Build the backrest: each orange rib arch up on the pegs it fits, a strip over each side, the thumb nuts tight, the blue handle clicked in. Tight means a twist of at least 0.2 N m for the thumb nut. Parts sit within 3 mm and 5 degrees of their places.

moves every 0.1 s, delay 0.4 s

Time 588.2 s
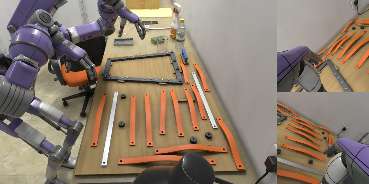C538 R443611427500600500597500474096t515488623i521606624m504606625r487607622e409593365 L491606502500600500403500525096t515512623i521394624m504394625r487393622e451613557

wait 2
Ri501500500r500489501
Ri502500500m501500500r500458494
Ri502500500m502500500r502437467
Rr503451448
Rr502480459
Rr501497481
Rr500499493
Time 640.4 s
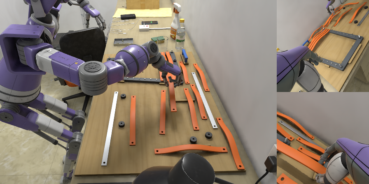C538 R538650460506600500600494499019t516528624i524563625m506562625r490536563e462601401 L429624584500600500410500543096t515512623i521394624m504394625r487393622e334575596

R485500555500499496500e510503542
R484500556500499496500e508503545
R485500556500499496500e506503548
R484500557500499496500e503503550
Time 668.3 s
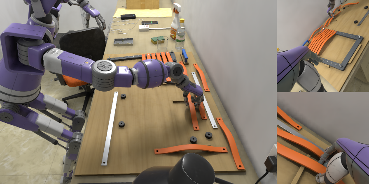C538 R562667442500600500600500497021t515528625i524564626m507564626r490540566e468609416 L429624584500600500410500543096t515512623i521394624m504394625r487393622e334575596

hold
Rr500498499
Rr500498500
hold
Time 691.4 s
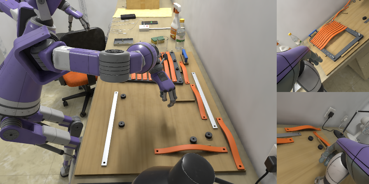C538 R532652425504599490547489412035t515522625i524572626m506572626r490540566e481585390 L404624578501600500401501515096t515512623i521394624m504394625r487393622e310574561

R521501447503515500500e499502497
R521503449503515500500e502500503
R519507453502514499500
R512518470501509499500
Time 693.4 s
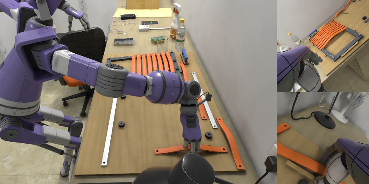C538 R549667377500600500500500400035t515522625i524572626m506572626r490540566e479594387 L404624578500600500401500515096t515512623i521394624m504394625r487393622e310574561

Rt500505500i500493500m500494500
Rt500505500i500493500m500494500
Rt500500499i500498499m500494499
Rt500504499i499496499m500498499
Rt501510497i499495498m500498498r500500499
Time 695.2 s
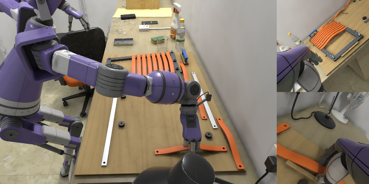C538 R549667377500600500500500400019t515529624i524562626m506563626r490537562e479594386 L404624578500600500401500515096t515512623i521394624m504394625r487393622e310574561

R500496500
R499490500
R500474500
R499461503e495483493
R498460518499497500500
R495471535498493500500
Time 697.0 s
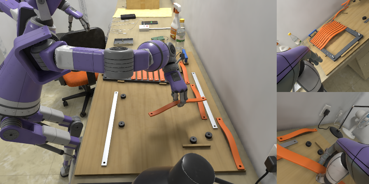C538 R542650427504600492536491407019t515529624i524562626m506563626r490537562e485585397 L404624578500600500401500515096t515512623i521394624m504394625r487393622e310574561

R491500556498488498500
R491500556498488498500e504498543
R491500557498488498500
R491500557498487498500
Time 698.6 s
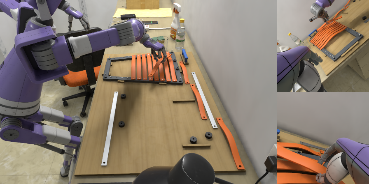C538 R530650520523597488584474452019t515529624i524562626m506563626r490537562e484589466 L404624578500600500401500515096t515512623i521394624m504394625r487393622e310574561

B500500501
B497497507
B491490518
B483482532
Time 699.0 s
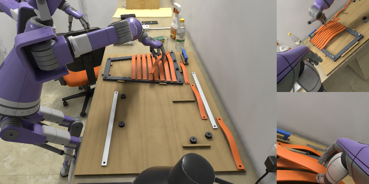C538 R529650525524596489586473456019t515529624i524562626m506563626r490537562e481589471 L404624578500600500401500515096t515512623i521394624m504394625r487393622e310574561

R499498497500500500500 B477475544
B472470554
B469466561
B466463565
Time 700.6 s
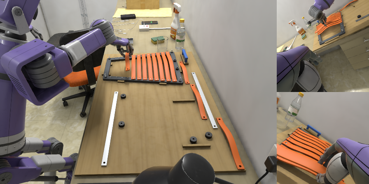C538 R482650537527596500596473498019t515529624i524562626m506563626r490537562e462589468 L346624529501600501405501469096t515512623i521394624m504394625r487393622e269574474

hold
hold
R499511498
R498522497
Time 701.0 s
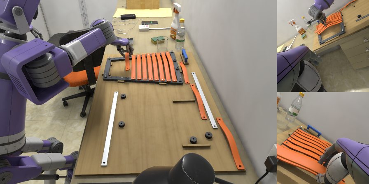C538 R482650538527596500596473498019t515529624i524562626m506563626r490537562e462589468 L346624530500600500405500470096t515512623i521394624m504394625r487393622e269574474

R497527496
R497522497
R498514498
hold
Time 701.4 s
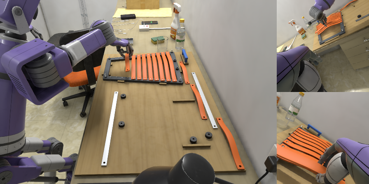C538 R482653537527596500596473498019t515529624i524562626m506563626r490537562e462590468 L346624530500600500405500470096t515512623i521394624m504394625r487393622e269574474

hold
hold
R501501499
R502502499501501499500
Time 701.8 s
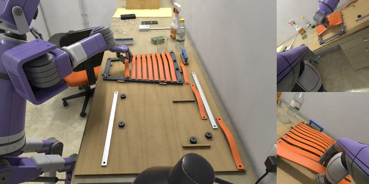C538 R481660536527596500596473498019t515529624i524562626m506563626r490537562e462595468 L346624530500600500405500470096t515512623i521394624m504394625r487393622e269574474

R502504499
R500504500
R500504500
R500503500
R500502500
R500501500
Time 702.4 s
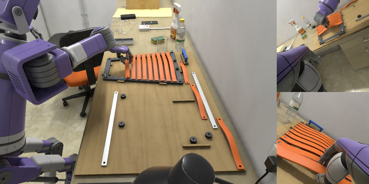C538 R481661536528596501596472497019t515529624i524562626m506563626r490537562e462596468 L346624530500600500405500470096t515512623i521394624m504394625r487393622e269574474

hold
hold
Rt501507498i499496499m500497499
Rt500499500i500499500m500499500
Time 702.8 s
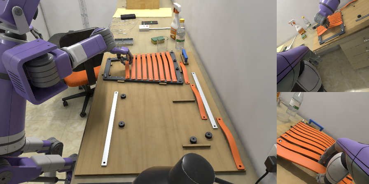C538 R481663536528596501596472497019t515529624i524562626m506563626r490537562e462597468 L346624530500600500405500470096t515512623i521394624m504394625r487393622e269574474

Ri500501500m500501500
Rt500499500i500502500m500502500
R500498500t500499500i500503500m500503500
R501492500t500497500i500503500m500503500
R505478497t500493500i500508499m500507499r500501502e508483495
R511467491500500501500t500496500m500505499r500502503e516474490
R524474479500500503500i499504500r500503503e529475479
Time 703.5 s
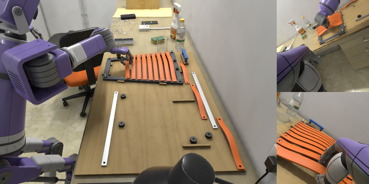C538 R481663536528596501596472497023t514527624i524565626m507565626r490537562e462597468 L346624530500600500405500470096t515512623i521394624m504394625r487393622e269574474

R537487468499500504500t501500500e539482467
R544498463499499504500e540489463
R545500463500499504500e537491460
R545499462500500504500i500500499e534494458
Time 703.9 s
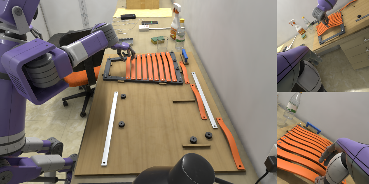C538 R483655534527596501596473497034t514522624i524571625m507571625r490538564e465591466 L346624530500600500405500470096t515512623i521394624m504394625r487393622e269574474

R545500461499500504500e530495457
R544500463499500504500e525496458
R545499463500500504500e522496457
R545500462500499504500e520496457
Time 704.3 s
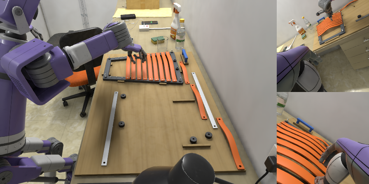C538 R502652518522598501598478498035t515522624i523572626m507572625r490540566e480585451 L346624530501600500405501470096t515512623i521394624m504394625r487393622e269574474

R545499462500499503500
R545500462500500503500
R544500462500500503500
R545500462500500504500e508502465
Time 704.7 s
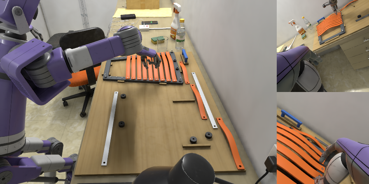C538 R519652502516599501599484498035t515522624i523572625m507572625r490540566e491584434 L346624530501600500405501470096t515512623i521394624m504394625r487393622e269574474

R545500463500499504500e506501469
R545499463500499503500e504502472
R545500461499500503500e503504475
R544499463500500503500e502504480
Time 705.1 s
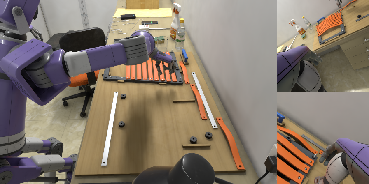C538 R537652486511599501599489499035t515522624i523572625m507572625r490540566e497584416 L346624530501600500405501470096t515512623i521394624m504394625r487393622e269575474

R544500462500500504500e501504484
R543503463500500503500e501506491
R539508467500499503500
R525518479
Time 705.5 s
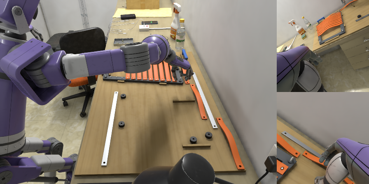C538 R555652471505600500600495500035t515522624i523572625m507572625r490540566e498585405 L346624530500600500405500470096t515512623i521394624m504394625r487393622e269574474

R513526489
R503521498
hold
hold
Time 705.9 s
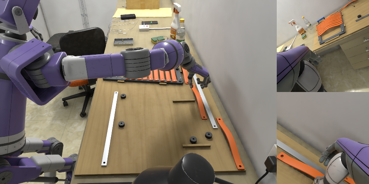C538 R572654456500600500600500501035t515522624i523572625m507572625r490540566e498587400 L346624530500600500405501470096t515512623i521394624m504394625r487393622e269574474

hold
R501508498500501500500
R501516498
R500518498499501500500
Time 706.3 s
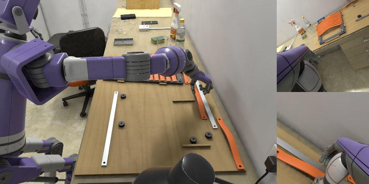C538 R573661455500600500600500501035t515522624i523572625m507572625r490540566e498591402 L346624530500600500405500470096t515512623i521394624m504394625r487393622e269574474

R500513498500501500500
R500508499
hold
hold
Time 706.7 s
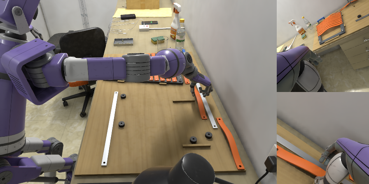C538 R573665454500600500600500500035t515522624i523572625m507572625r490540566e498593402 L346624530500600500405500470096t515512623i521394624m504394625r487393622e269574474

hold
Rt500505500i500496500m500496500
R500499500
Ri500496500m500496500
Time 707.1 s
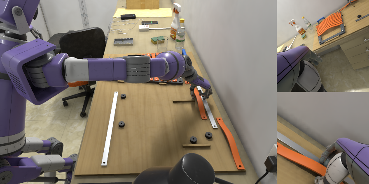C538 R573668454500600500600500499035t515522624i523572625m507572625r490540566e498595403 L346624530500600500405500470096t515512623i521394624m504394625r487393622e269574474

Rt500504500i500496500m500496500
Ri500496500m500496500
Rt500504500i500496500m500496500
Rt500499500i500496500m499500500
Rt500501500i500501500m500499500
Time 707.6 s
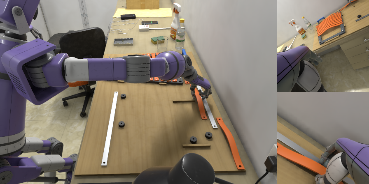C538 R573667454500600500600500499027t515526624i523568625m507568625r490540566e498594403 L346624530500600500405500470096t515512623i521394624m504394625r487393622e269574474

Rt500507498i500499499m500497499r500501499
Rt501513497i499497499m500495498r500500497
Rt501513497i499495499m500494498r500498499
Ri499494499r500498499
Rr500498499
Rr500498499
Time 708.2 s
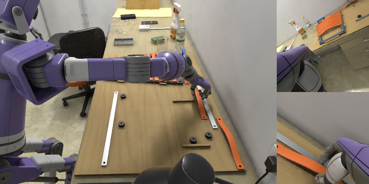C538 R573667454500600500600500499022t515528624i524565625m506565625r490540565e498594403 L346624530500600500405500470096t515512623i521394624m504394625r487393622e269574474

hold
Rr500498500
hold
hold
hold
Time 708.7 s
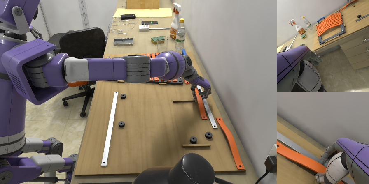C538 R573667454500600500600500499019t515530624i523564625m507564625r490537563e498594403 L346624530500600500405500470096t515512623i521394624m504394625r487393622e269574474

hold
R500496501
R500490501
R500475500e501487496
R498463501e501481494
R488460509500500499500
R475470519
R465483527500500498500
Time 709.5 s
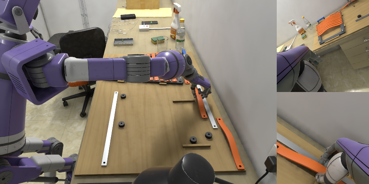C538 R573666454500600500600500499019t515530624i523564625m507564625r490535563e498594403 L346624530500600500405500470096t515512623i521394624m504394625r487393622e269574474

R459494532500500497500
R456500534499500497500e499494513
R456501534499500497500e499493518
R455500535500500498500e498492521
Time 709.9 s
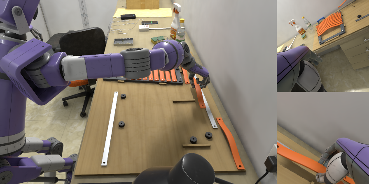C538 R569652458501600500600499499019t515530624i523564625m507564625r490535563e498586399 L346624530500600500405500470096t515512623i521394624m504394625r487393622e269574474

R454501535500500498500
R454501534500499498500
R456500533500499497500
R455500534500500497500e493495534
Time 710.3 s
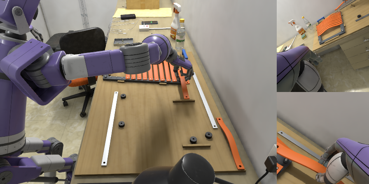C538 R552650471506600500600494499019t515530624i523564625m507564625r490535563e498584403 L346624530500600500405500470096t515512623i521394624m504394625r487393622e269574474

R455500535500500497500
R456500534499500498500
R455501534499500498500e486500540
R455501534500500497500e484500540
